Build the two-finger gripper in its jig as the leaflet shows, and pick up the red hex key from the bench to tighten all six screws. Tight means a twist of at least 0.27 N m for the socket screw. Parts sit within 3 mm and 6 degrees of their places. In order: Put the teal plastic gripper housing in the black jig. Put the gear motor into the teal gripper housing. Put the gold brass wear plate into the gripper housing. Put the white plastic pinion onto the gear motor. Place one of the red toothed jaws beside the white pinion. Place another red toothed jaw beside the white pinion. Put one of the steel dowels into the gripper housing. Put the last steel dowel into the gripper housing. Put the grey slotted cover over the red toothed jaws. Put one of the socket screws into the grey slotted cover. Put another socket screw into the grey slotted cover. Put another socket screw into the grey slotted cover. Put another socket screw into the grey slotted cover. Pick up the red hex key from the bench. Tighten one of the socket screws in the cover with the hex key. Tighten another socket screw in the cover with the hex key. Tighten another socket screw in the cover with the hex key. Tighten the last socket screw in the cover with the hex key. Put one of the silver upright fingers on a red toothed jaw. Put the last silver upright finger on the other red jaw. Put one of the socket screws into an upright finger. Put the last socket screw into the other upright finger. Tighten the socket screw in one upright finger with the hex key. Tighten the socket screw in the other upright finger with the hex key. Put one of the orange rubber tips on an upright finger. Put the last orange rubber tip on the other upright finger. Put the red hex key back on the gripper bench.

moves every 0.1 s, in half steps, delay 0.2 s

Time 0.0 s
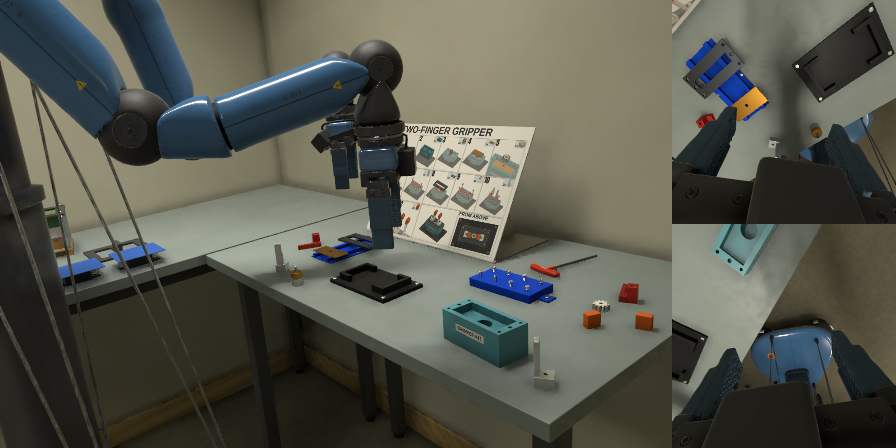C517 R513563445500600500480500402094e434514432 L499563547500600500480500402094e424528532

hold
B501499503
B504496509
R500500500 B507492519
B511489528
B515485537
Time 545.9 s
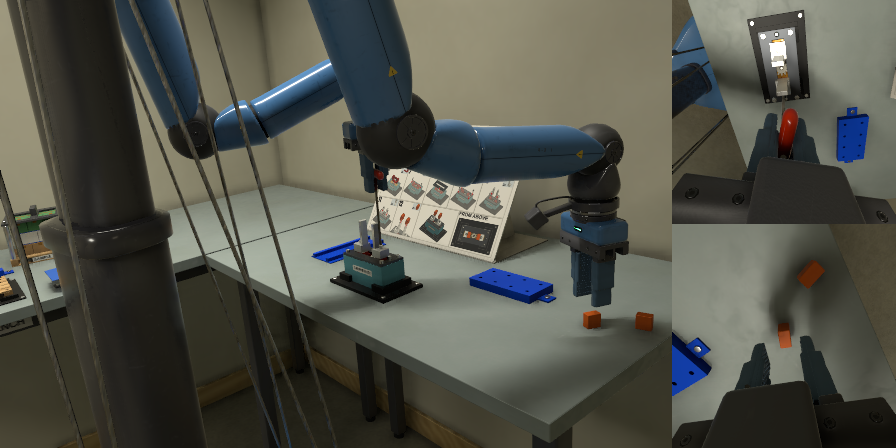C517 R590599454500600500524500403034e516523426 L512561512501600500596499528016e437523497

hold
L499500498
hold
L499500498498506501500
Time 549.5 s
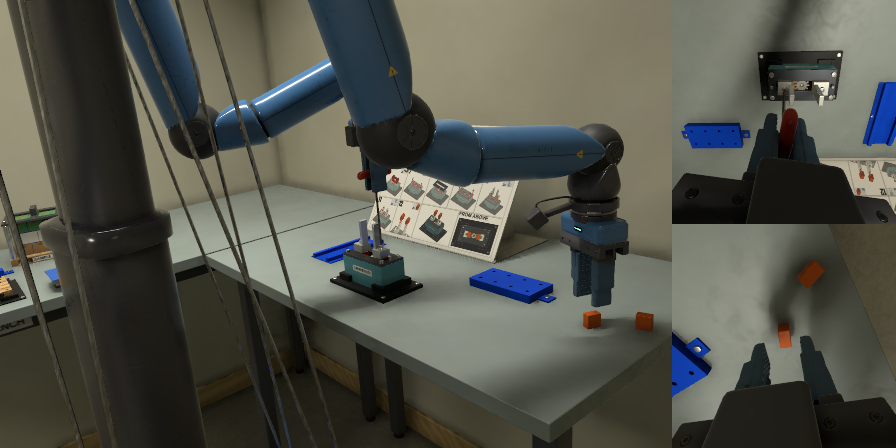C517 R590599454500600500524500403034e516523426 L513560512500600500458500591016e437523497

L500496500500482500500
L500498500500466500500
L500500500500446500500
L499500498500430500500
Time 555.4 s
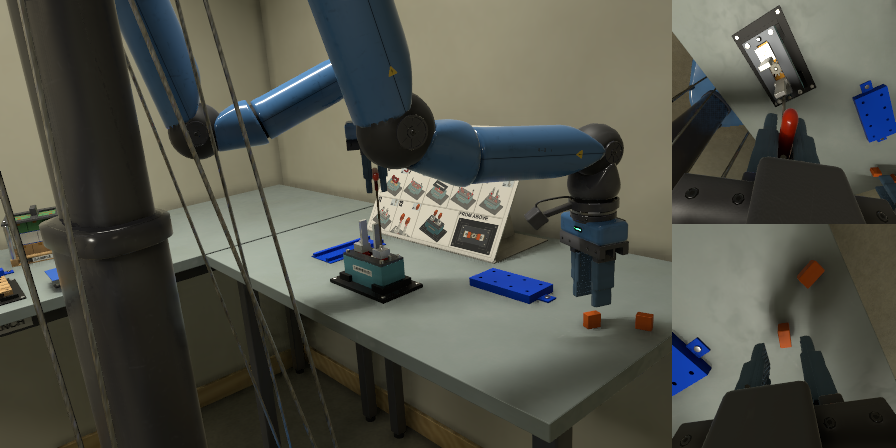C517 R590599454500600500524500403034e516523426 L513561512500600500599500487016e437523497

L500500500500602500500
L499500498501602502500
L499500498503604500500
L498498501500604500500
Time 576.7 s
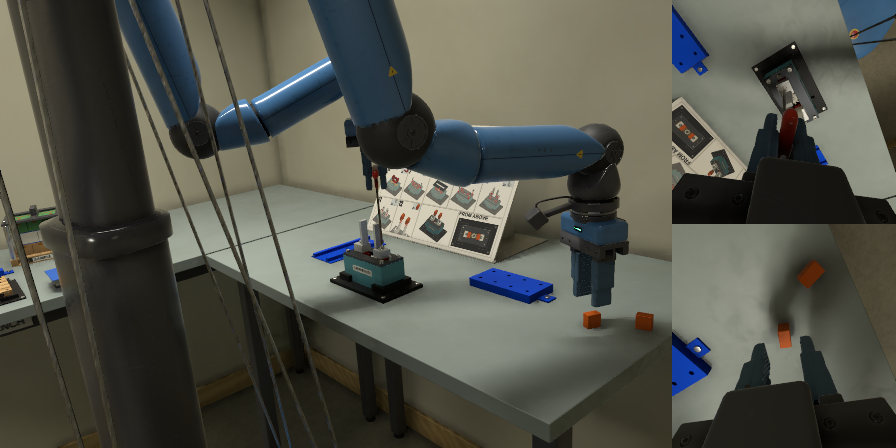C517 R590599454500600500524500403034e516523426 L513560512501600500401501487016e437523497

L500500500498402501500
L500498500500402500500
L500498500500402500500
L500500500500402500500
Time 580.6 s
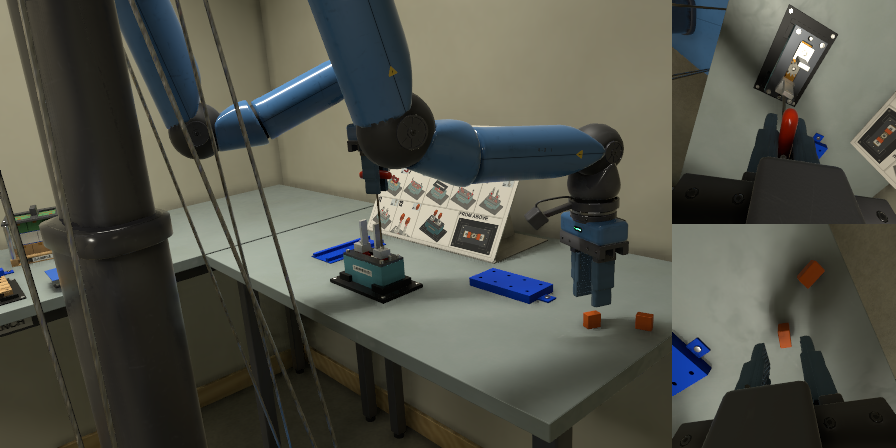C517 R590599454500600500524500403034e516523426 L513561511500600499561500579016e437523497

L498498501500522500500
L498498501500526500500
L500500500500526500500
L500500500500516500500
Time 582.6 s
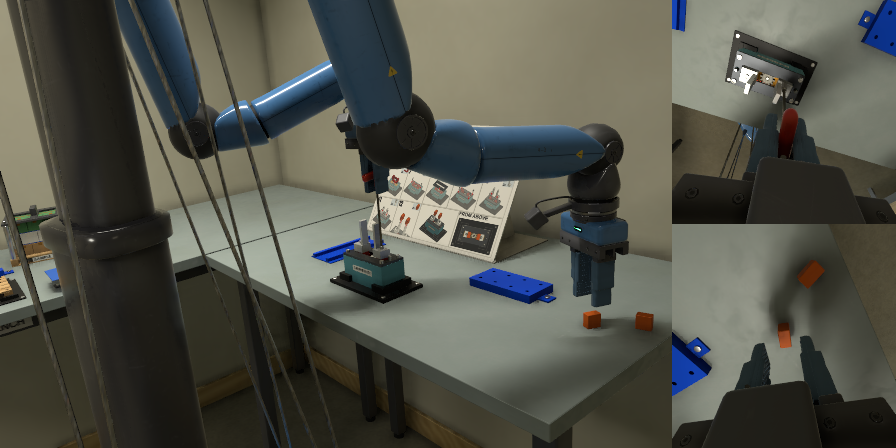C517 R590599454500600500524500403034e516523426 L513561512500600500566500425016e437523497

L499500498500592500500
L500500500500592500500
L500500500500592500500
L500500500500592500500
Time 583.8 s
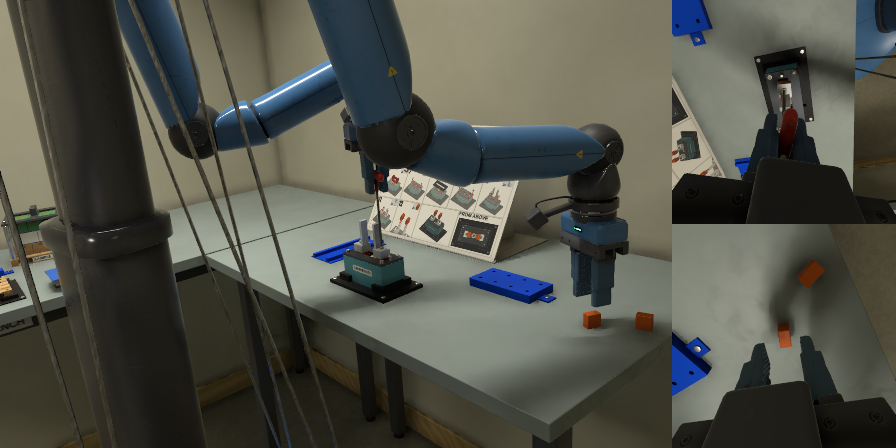C517 R590599454500600500524500403034e516523426 L513561512500600500402500480016e437523497

L500500500500518500500
hold
hold
L500500500502520499500
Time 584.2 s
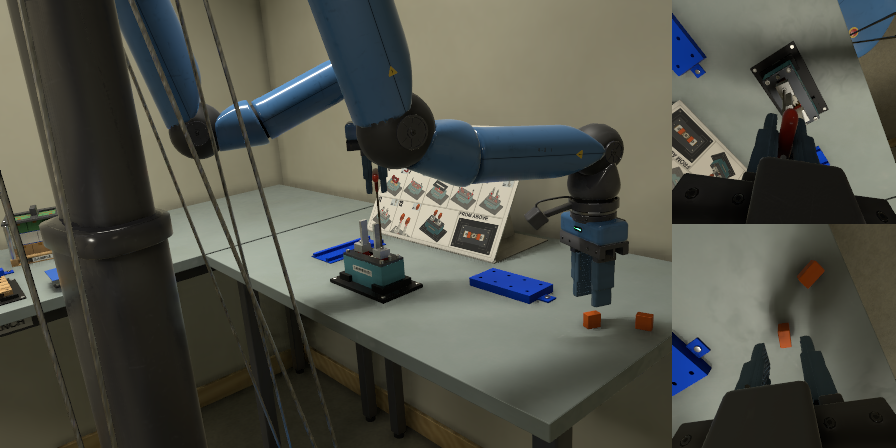C517 R590599454500600500524500403034e516523426 L513561512500600500400500509016e437523497

L500500500502538499500
L500500500500544500500
L500500500500542500500
L498500501500528500500
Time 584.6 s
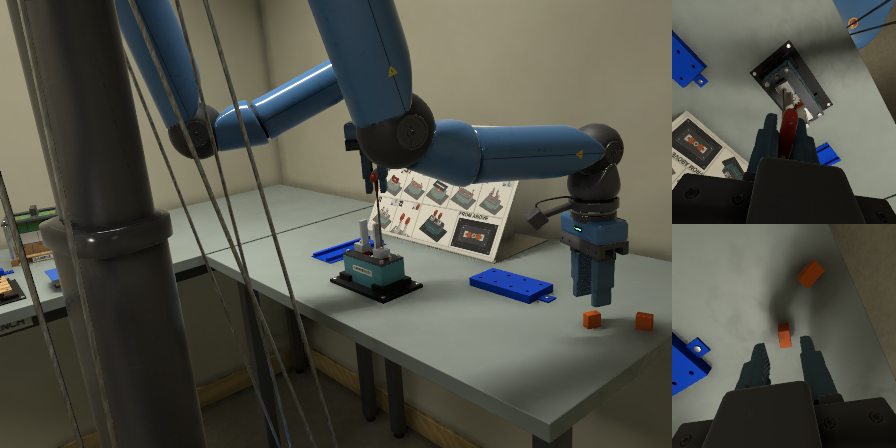C517 R590599454500600500524500403034e516523426 L513561512500600500404500527016e437523497

hold
hold
hold
L500500500502516499500
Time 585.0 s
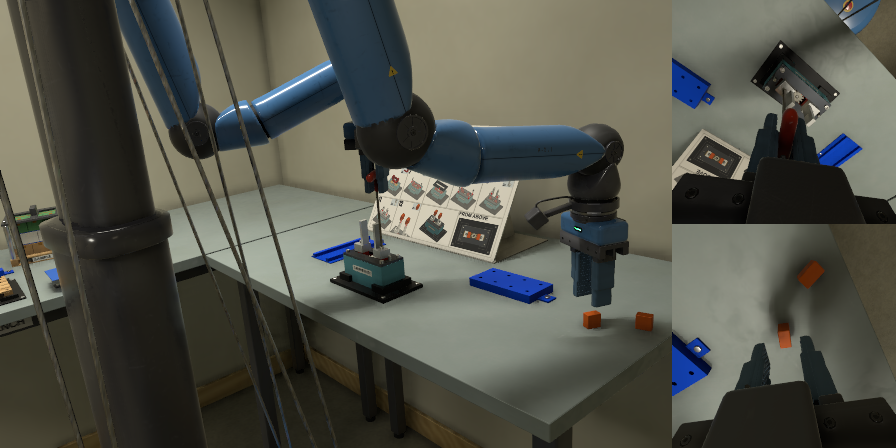C517 R590599454500600500524500403034e516523426 L513561512500600499409500542016e437523497

L500500500502526499500
L500500500500520500500
hold
hold
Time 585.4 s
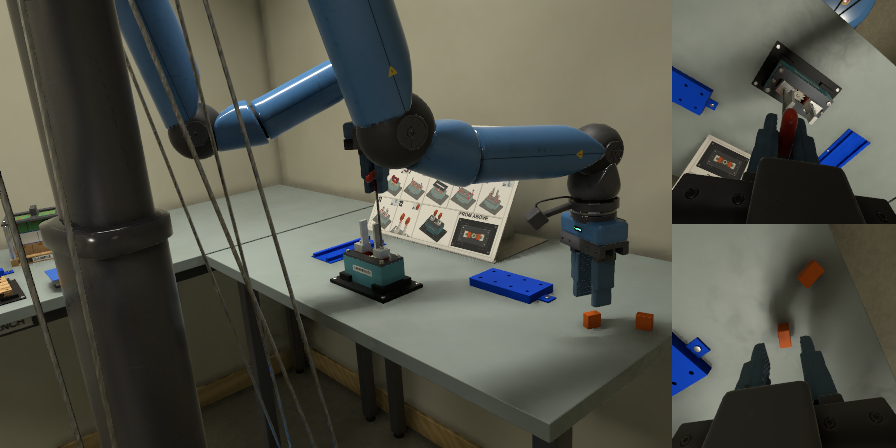C517 R590599454500600500524500403034e516523426 L513561512500600500414501551016e437523497

hold
L500500500500510500500
L500500500500518500500
hold
hold
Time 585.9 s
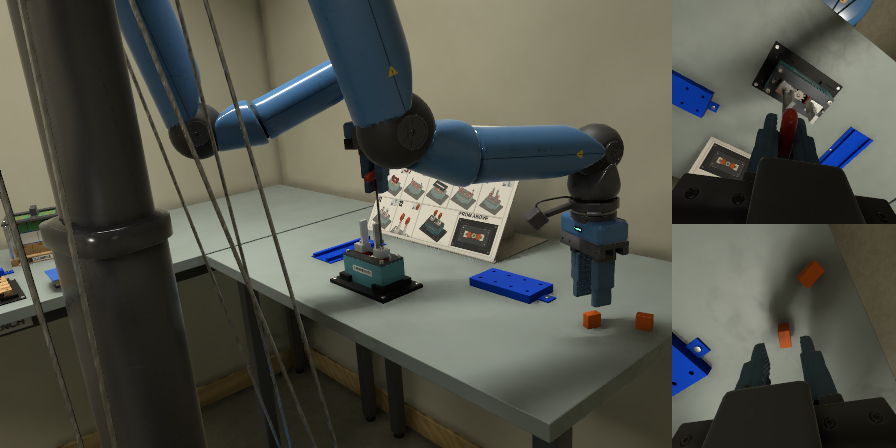C517 R590599454500600500524500403034e516523426 L513561512500600499415501553016e437523497

L499500498502512499500
L499500498502520499500
L500500500500516500500
hold
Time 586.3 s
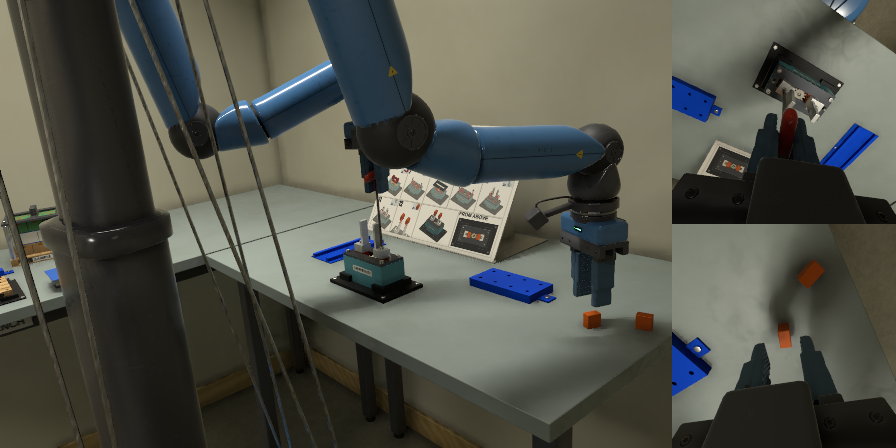C517 R590599454500600500524500403034e516523426 L513561512501600500419501558016e437523497

hold
L500500500500482500500
L500500500500460500500
L500500500500472500500
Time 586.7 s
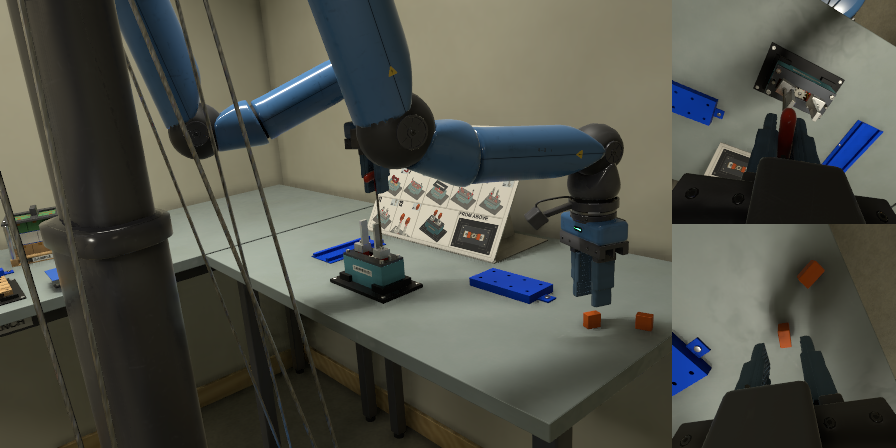C517 R590599454500600500524500403034e516523426 L513561512500600500421501562016e437523497

L500500500500490500500
hold
hold
L500498500500490500500
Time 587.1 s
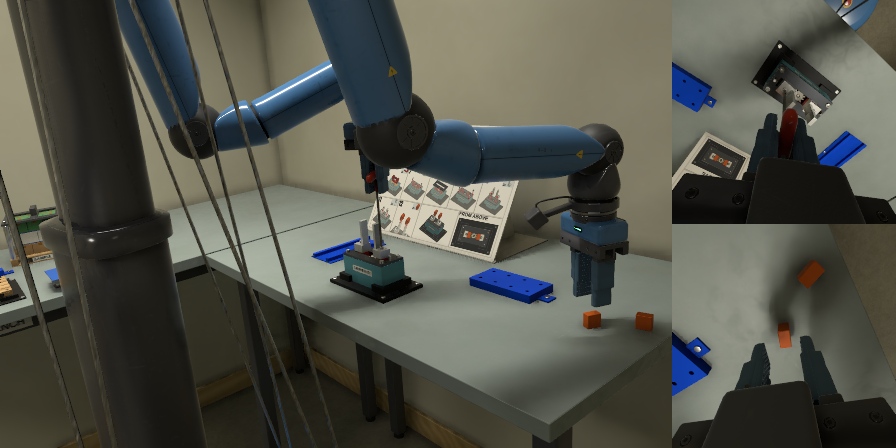C517 R590599454500600500524500403034e516523426 L513561512500600500411500545016e437523497

L499498498500482500500
L499500498500488500500
L500500500500496500500
hold
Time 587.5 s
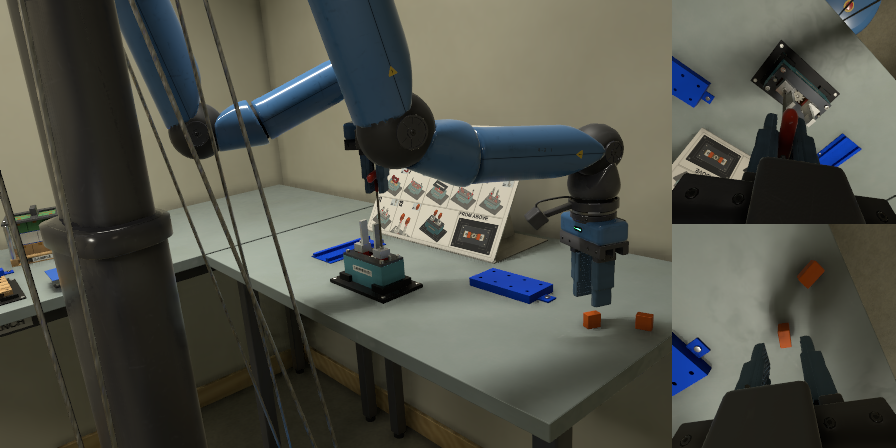C517 R590599454500600500524500403034e516523426 L513561512500600500407500538016e437523497

hold
R500502500 L498496501
R500504500500500500503 L498492501
R500508500500502500500 L500490500
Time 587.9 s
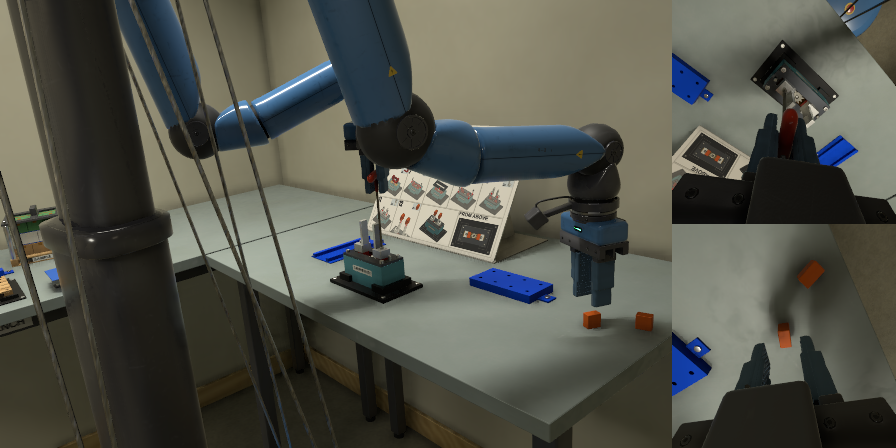C517 R590599454500600500524500403034e516523426 L513561512500600500407500537016e437523497

R500510500500502500496 L500490500
R500512500 L503494500500496500500
R500514500500502500491 L507496502500492500500
R500514500 L511496504500490500500
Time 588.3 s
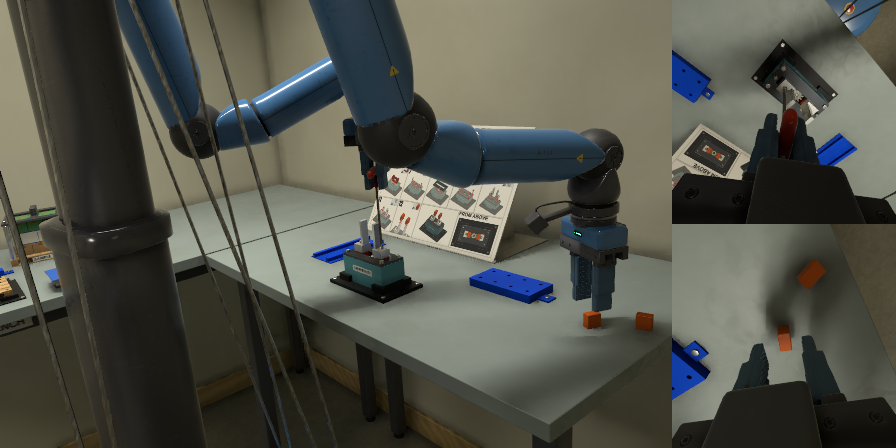C517 R590602454499600500523500403031e517523427 L513559512501600500407501536016e438523497

R502514499500502500500 L514496507500486500500
R502516499500502500500 L516494513500482500500
R499516498500502500497 L515494521500478500500
R497514500 L510498531500472500500
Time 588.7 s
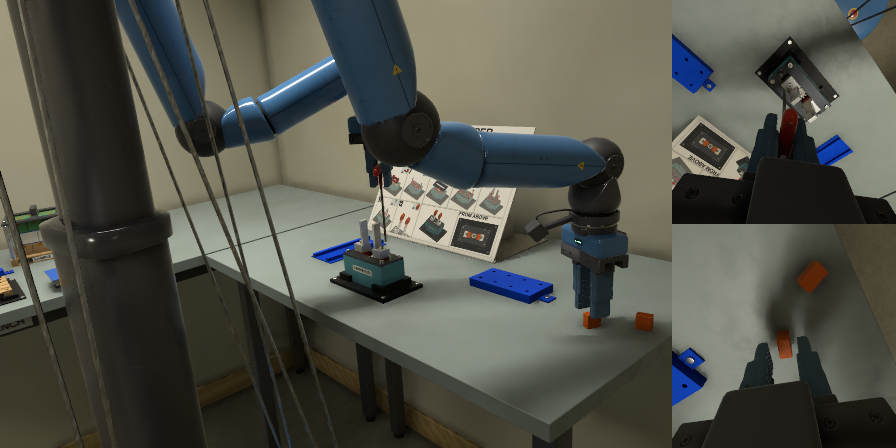C517 R590605453499600500521500402028e518522427 L516559513501600500404501528016e440522497

R498512501 L504498539500468500500
R500508500500502500500 L493500545500468500500
R500504500 L483500548500468500500
L471500550500468500500
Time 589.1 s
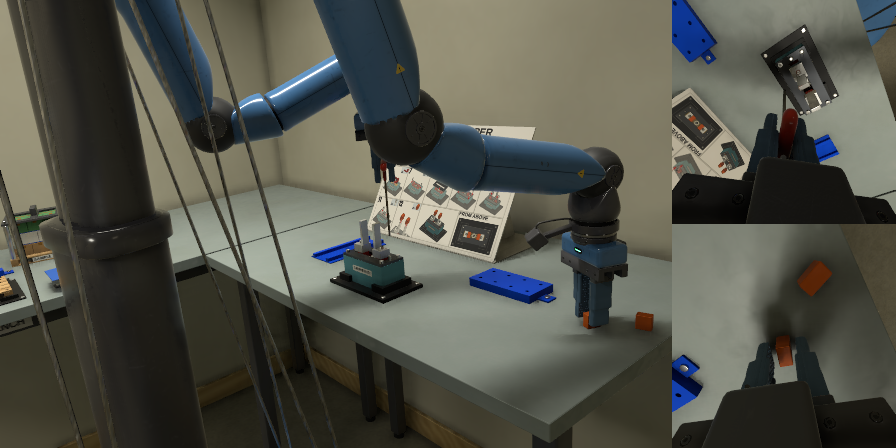C517 R590608453499600500520500402025e519522427 L517558522500600500400500503016e443521500

R500500500500500500503 L464500551500468500500
L463500549501468502500
L464498548501466502500
L462500548500466500500
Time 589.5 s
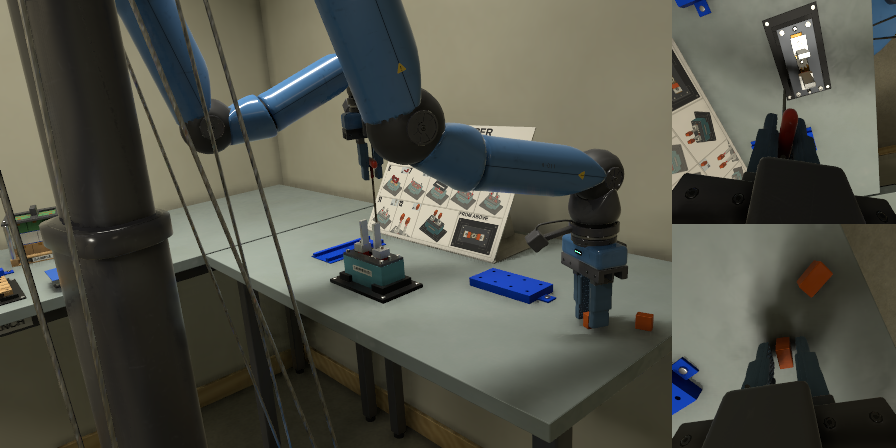C517 R590608453499600500520500402025e519522428 L511558532501600499402500481016e440522502

R500498500500500500503 L459500547500468500500
R500498500500500500496 L454502548503468500500
L449502548501468502500
L445504546500468500500
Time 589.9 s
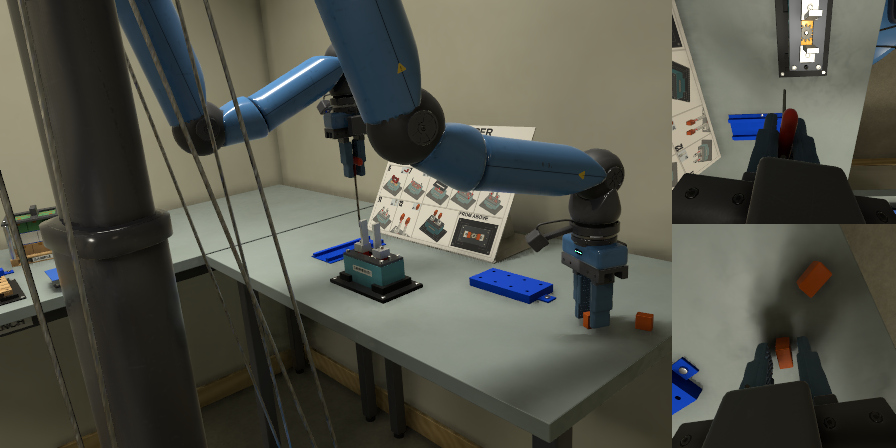C517 R590608453499600500520500402028e519522428 L502558543501600499410500457016e436523504

L445504546500468500500
L445504546501468502500
L446504548501468502500
L452504542500472500500
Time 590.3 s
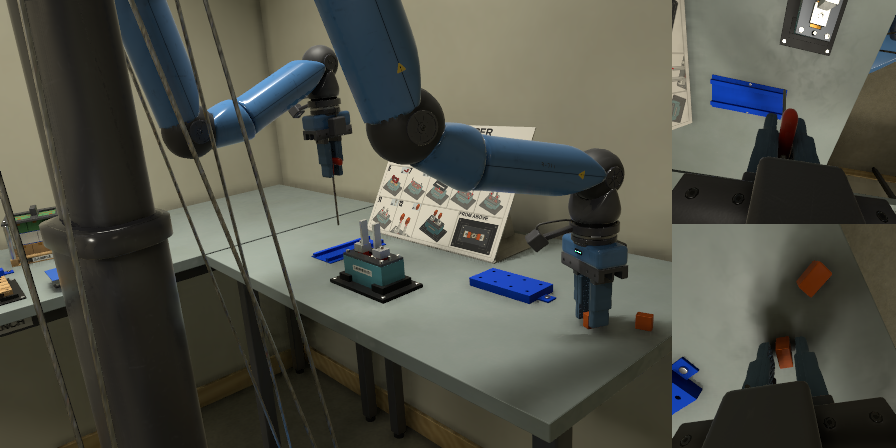C517 R590608453499600500520500402024e519522428 L489560554501600500426500433016e430524504

L459504535500476500500
L469502526501482502500
L480500517501488502500
L491500508500494500500
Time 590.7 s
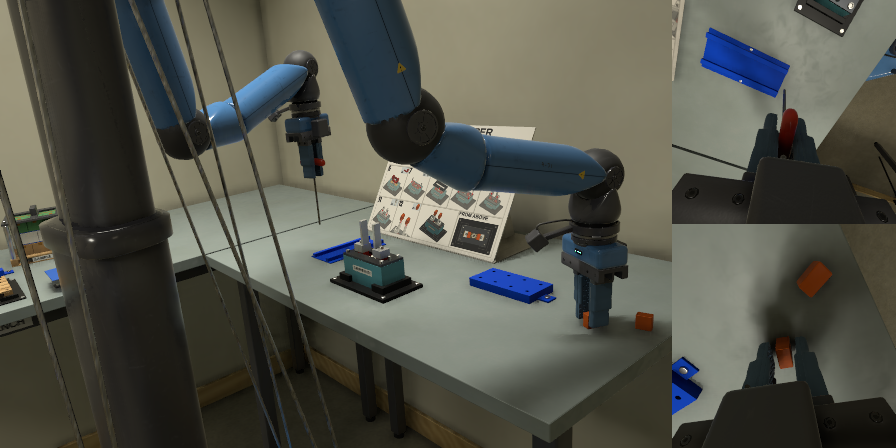C517 R590608454499600500520500402024e519522428 L479560563501600500439500420016e428524505

L498500501500498500500
hold
L500498500
R500500500500500500476
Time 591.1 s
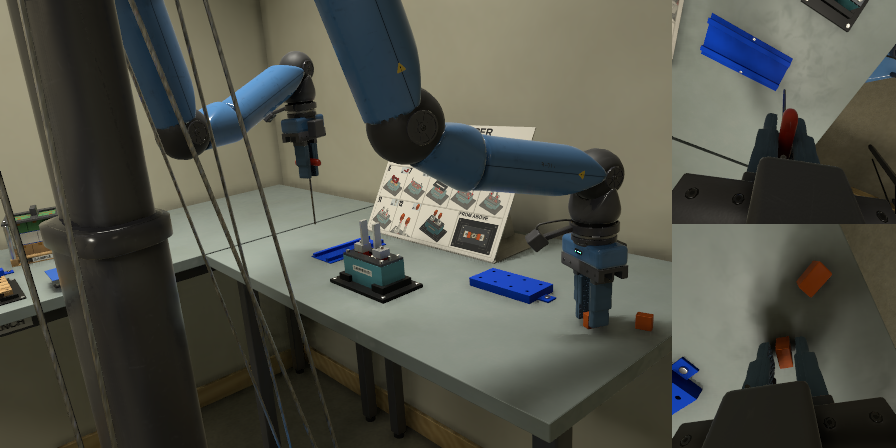C517 R590608453499600500520500402024e519522428 L478561564500600500442500419016e428524505

hold
hold
hold
hold
hold
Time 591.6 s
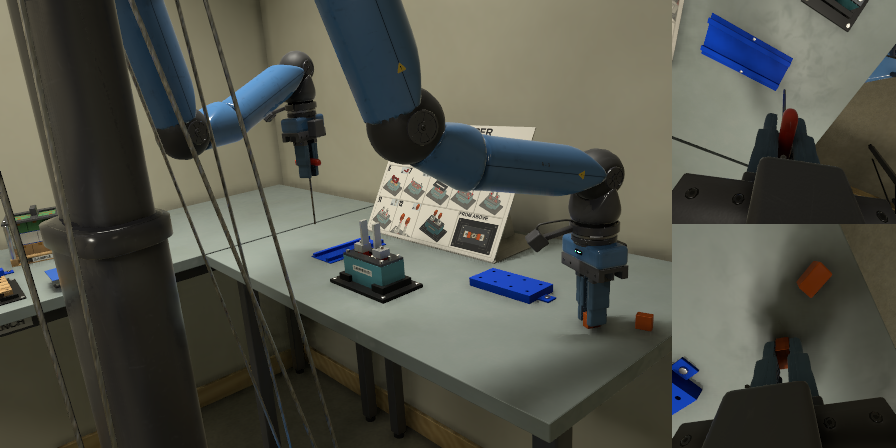C517 R590608453499600500520500402013e520522428 L478560564500600500442500419016e428524505

R497496500
R497492500
R498486501
R497482503
R491476508
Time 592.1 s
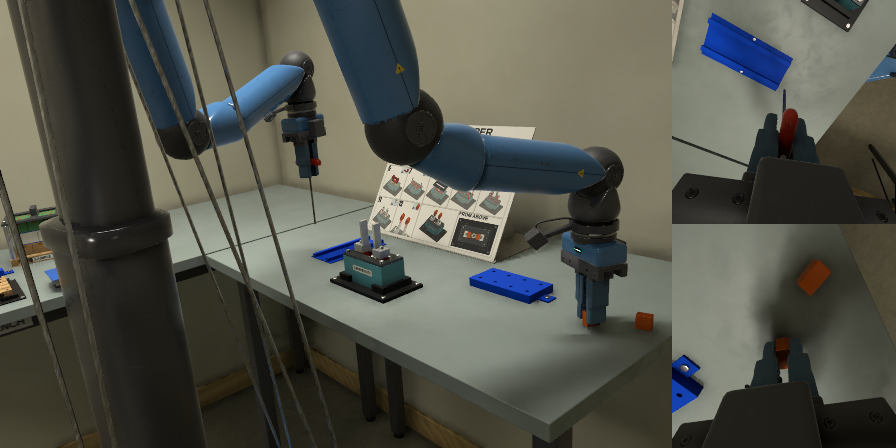C517 R590607454499600500520500402013e519522427 L478560564500600500442500419016e428524505

R482470513500498500500
R473462520500494500500
R463456528500492500500
R454452536500492500500
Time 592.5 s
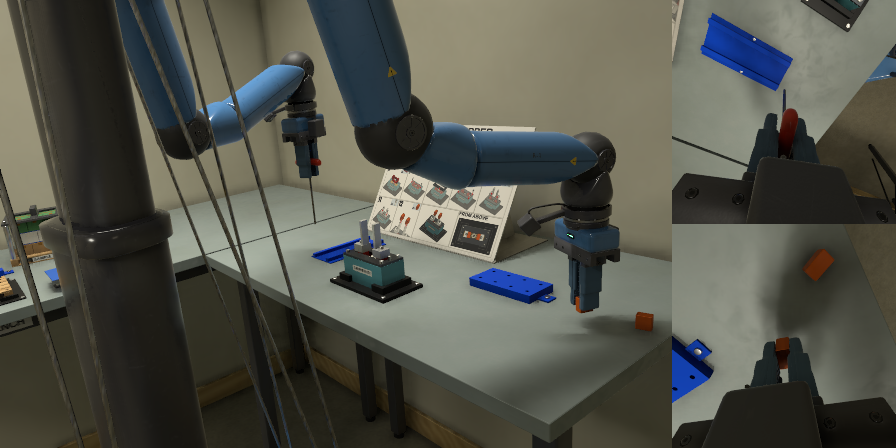C517 R587601456500600500521500402013e516523427 L478560564500600500442500419016e428524505

R447450539500490500500
R445452540500490500500
R446456542501490502500
R445460543501490502500
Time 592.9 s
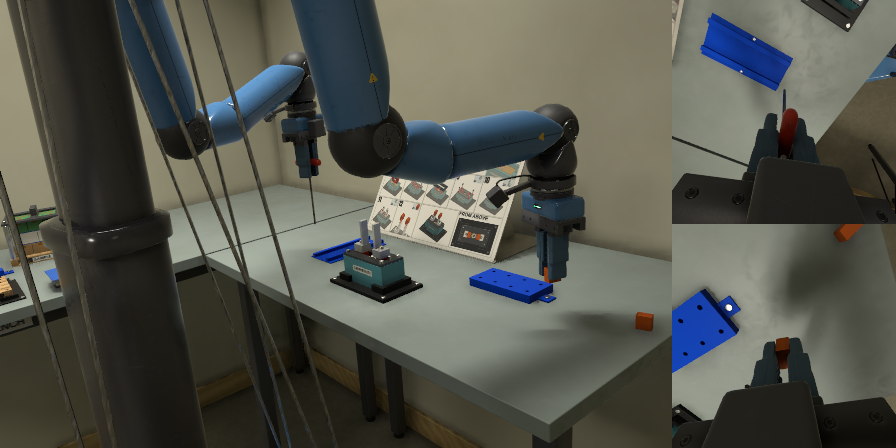C517 R575589465500600500529500404013e505525425 L478560564500600500442500419016e428524505

R442464546501490502500
R439470548500490503500
R437474550498490501500
R436476551500490500500
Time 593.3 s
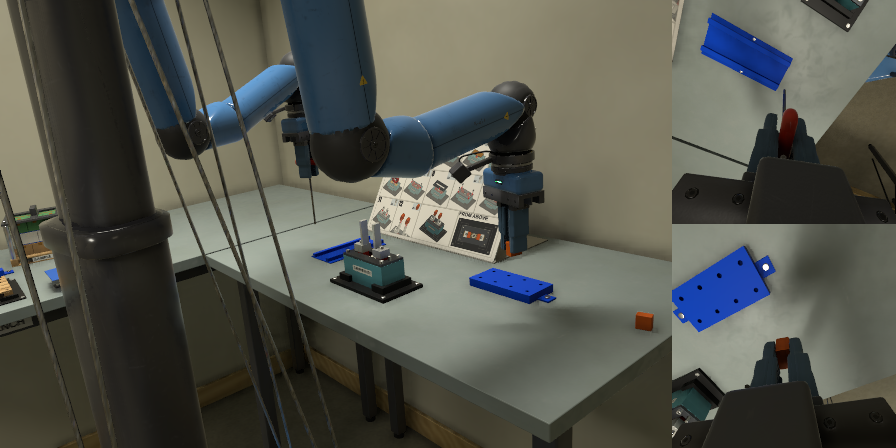C517 R564582474500600500535500406013e502525423 L478560564500600500442500419016e428524505

R437476550501492502500
R436476548501492502500
R436476548501490502500
R437478550501490502500
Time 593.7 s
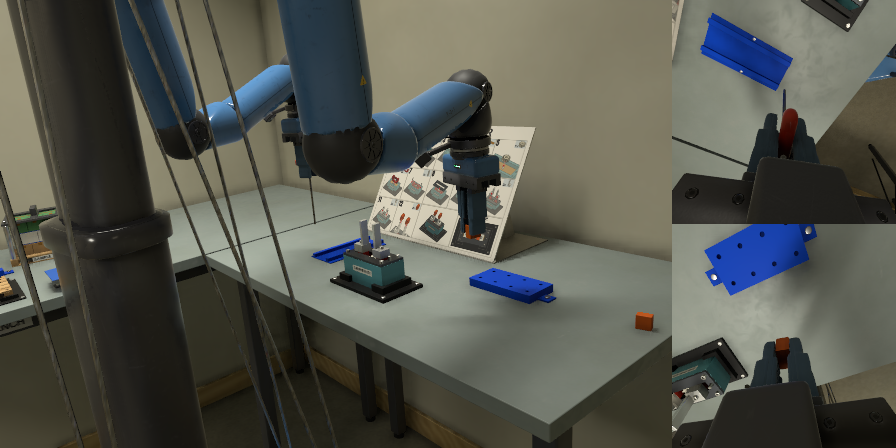C517 R550576485500600499542500409013e499525423 L478560564500600500442500419016e428524505

R437482552501490502500
R435486554501492502500
R435492554500494500500
R437496555500494500500
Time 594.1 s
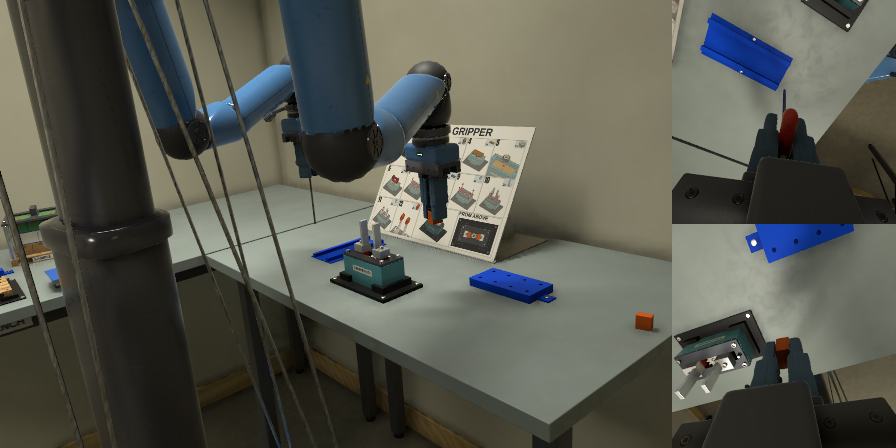C517 R533571497500600500549500413013e499525426 L478560564500600500442500419016e428524505

R437496555501494502500
R435498554501494502500
R438498554501492502500
R446500550501492502500
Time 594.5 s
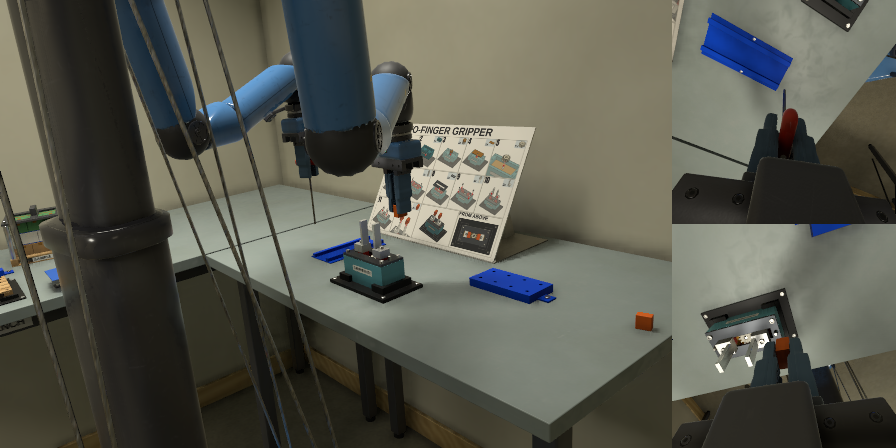C517 R521571508500600500552500415013e500524431 L478560564500600500442500419016e428524505

R452502542
R463502534500498500500
R472504526
R480506517
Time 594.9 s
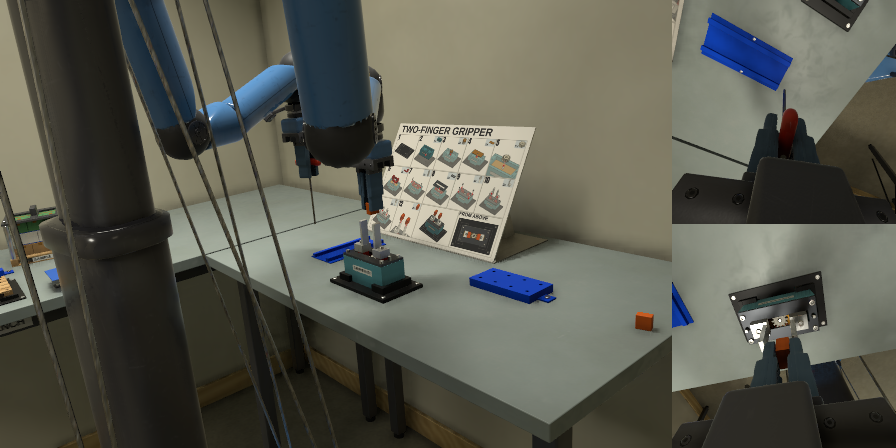C517 R509571519500600500556500417013e499523439 L478560564500600500442500419016e428524505

R488504510
R492502506
R495502504
R497502503
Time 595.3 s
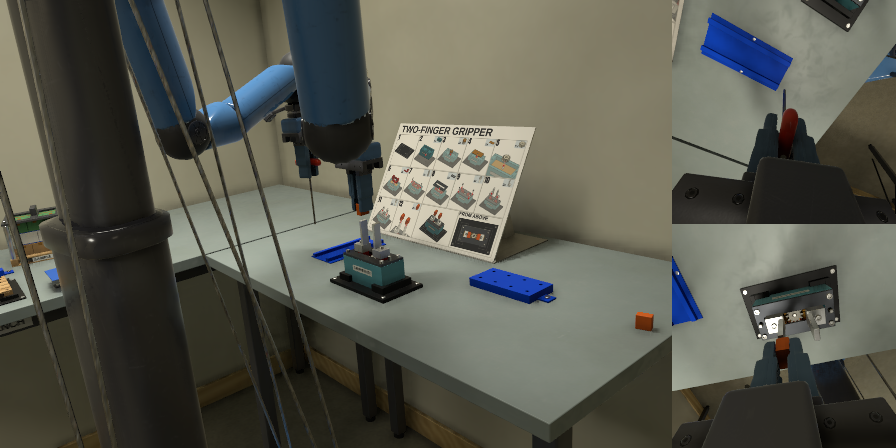C517 R505572522500600500556500417013e498522443 L478560564500600500442500419016e428524505

hold
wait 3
R502500499
R502502499
R502504499500498500500
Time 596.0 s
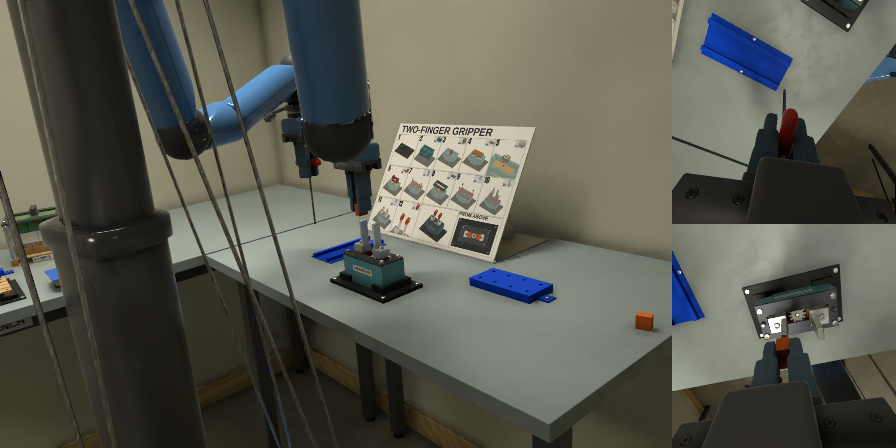C517 R505572523500600500556500417013e498522443 L478560564500600500442500419016e428524505

R502506499
R500506500
R500504500500498500500
R500502500
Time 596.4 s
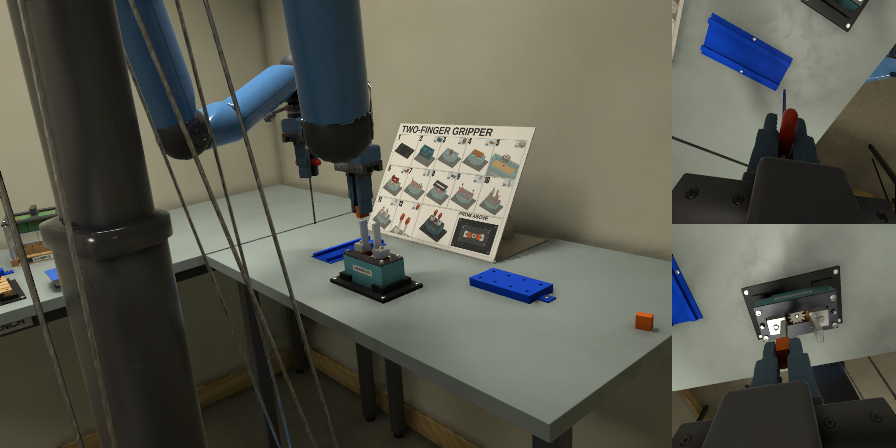C517 R505574522500600500557500418013e498522443 L478560564500600500442500419016e428524505

R502502499
hold
hold
hold
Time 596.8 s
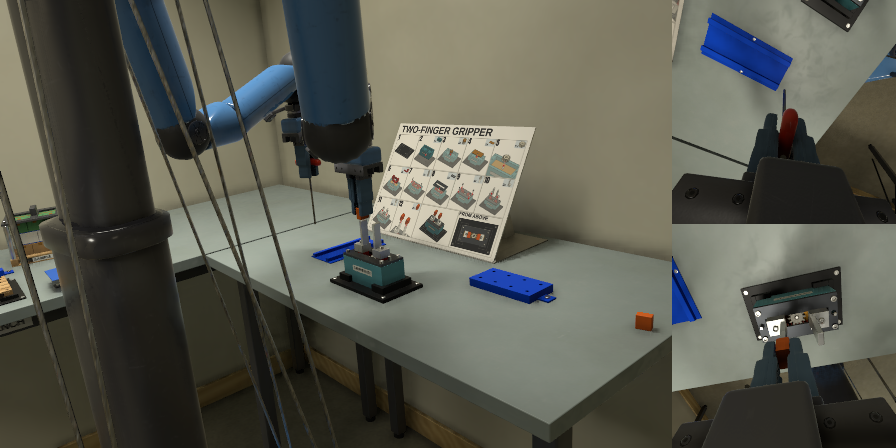C517 R505574522500600500558500418013e498522443 L478560564500600500442500419016e428524505

R497502500
R497504500
R500506500
R500506500
R499504498
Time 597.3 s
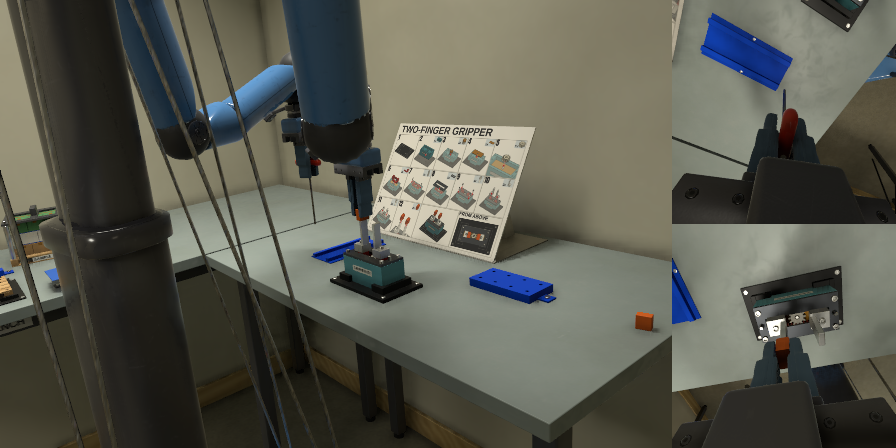C517 R505575522500600500558500418013e498522443 L478560564500600500442500419016e428524505

R499504498
hold
hold
hold
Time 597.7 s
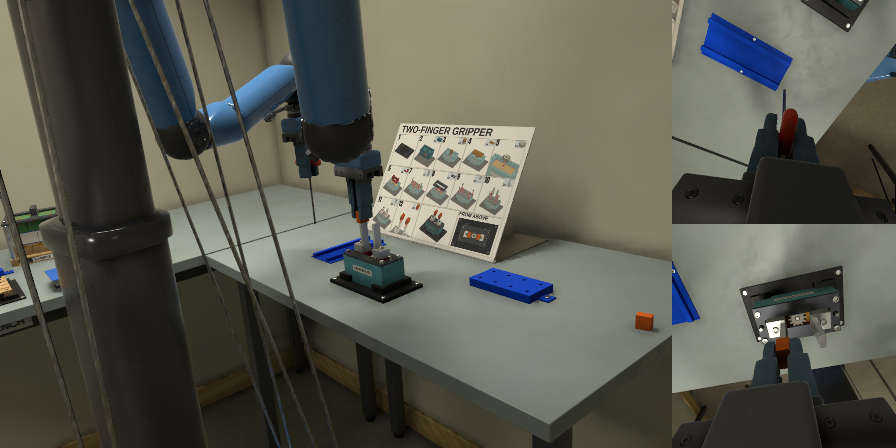C517 R505576522500600500558500418013e498522443 L478560564500600500442500419016e428524505

R502502499
R502504499
R500506500
R500508500
R500508500
R500508500
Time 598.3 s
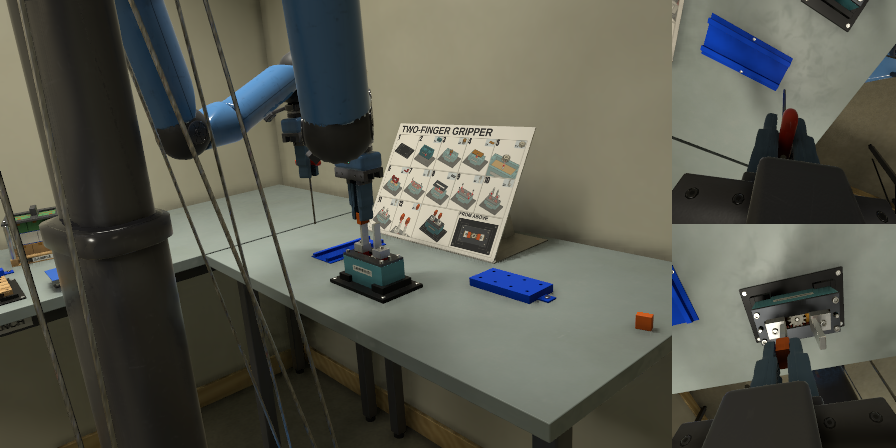C517 R505577522500600500558500418013e498522443 L478560564500600500442500419016e428524505

R500508500
R500508500
hold
hold
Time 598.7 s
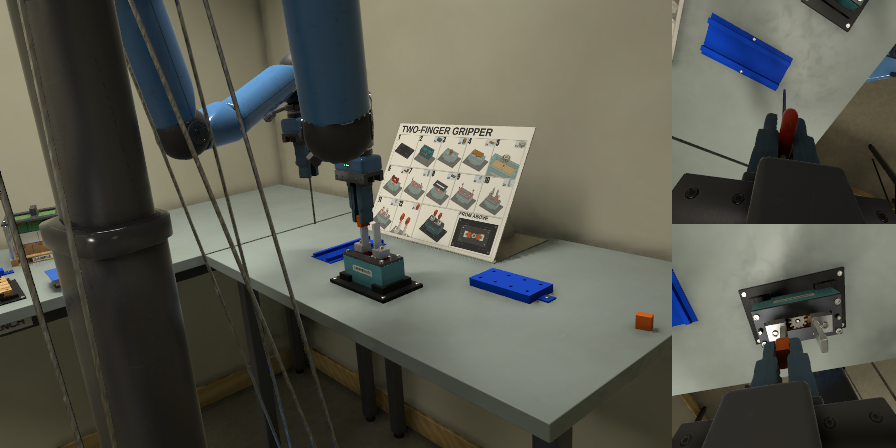C517 R505578522500600500558500418013e498522443 L478560564500600500442500419016e428524505

R500506500
R500508500
R500508500
R500508500
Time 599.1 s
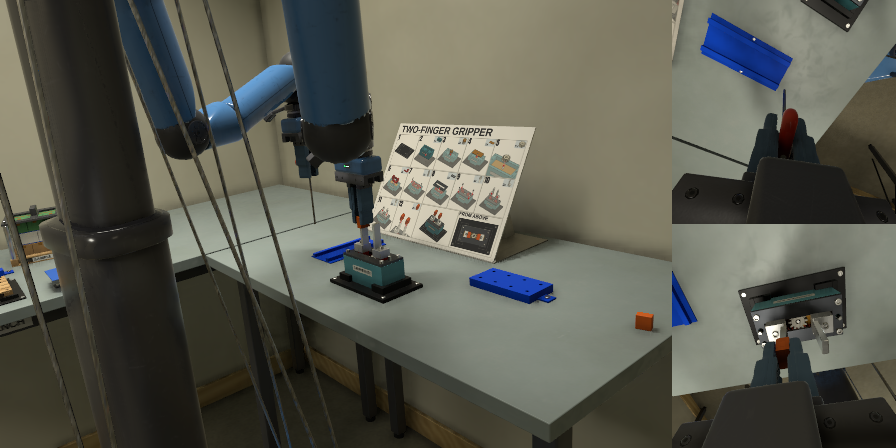C517 R505579522500600500558500418013e498522443 L478560564500600500442500419016e428524505

R500510500
hold
hold
R500506500
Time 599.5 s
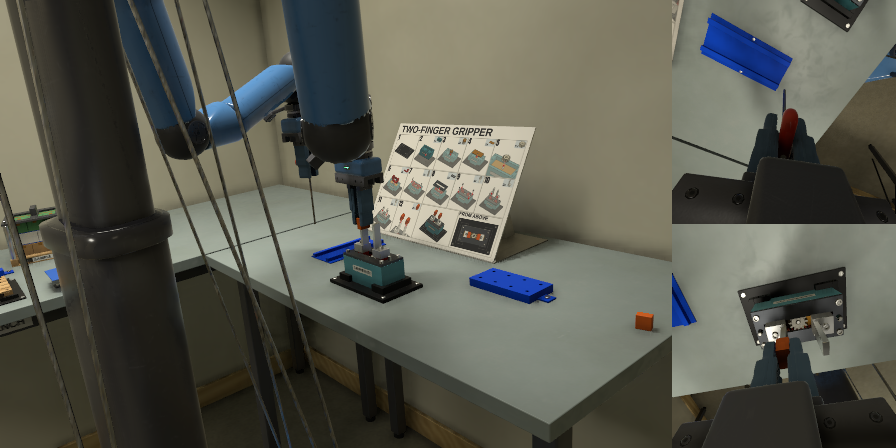C517 R505579522500600500558500418013e498522443 L478560563500600500442500419016e428524505

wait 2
R500506500
R500508500
R500510500
R500510500
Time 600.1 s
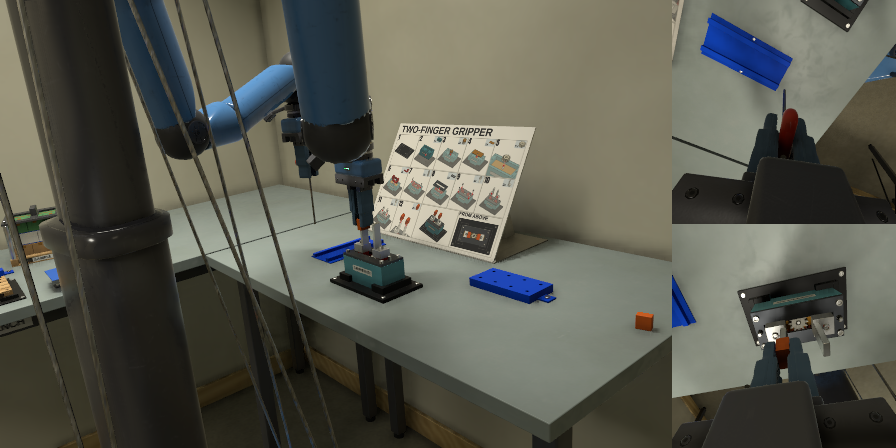C517 R505580522500600500558500418013e498522443 L478560564500600500442500419016e428524505

R500512500
R500514500
hold
hold
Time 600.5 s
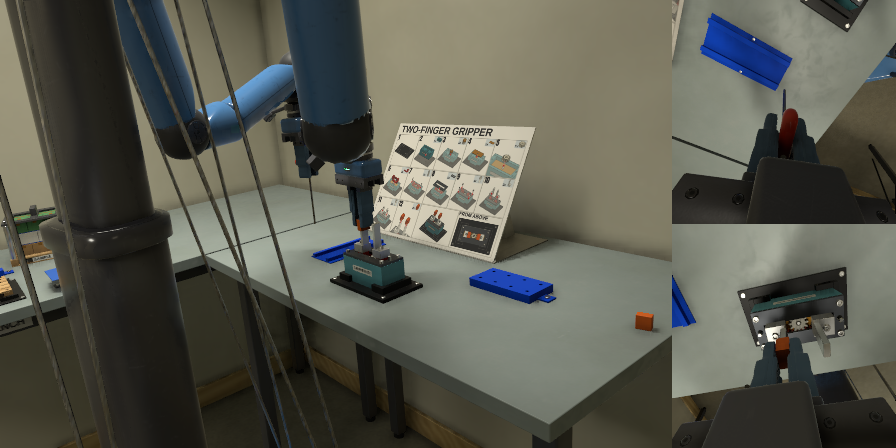C517 R505580522500600500558500418013e498522443 L478560563501600500442500419016e428524505

R500512500
R500508500
R500504500
R500502500
R500498500
R502496499
hold
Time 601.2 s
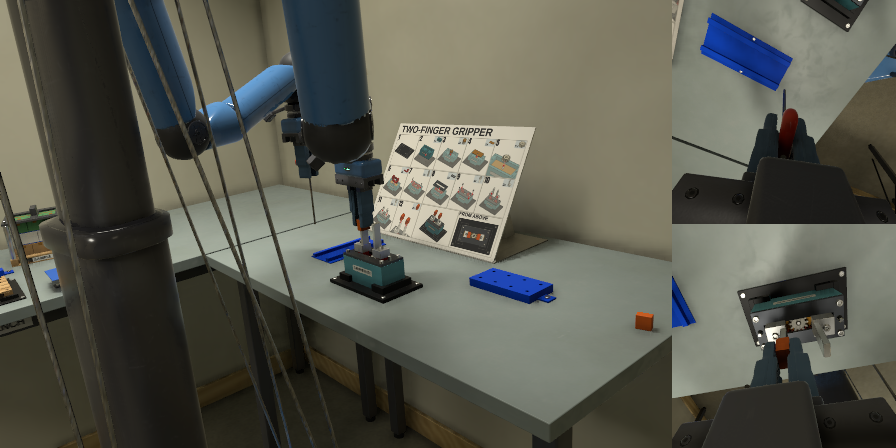C517 R505580522500600500558500418013e498522443 L478560564500600500442500419016e428524505

R500496500
hold
hold
R500500500
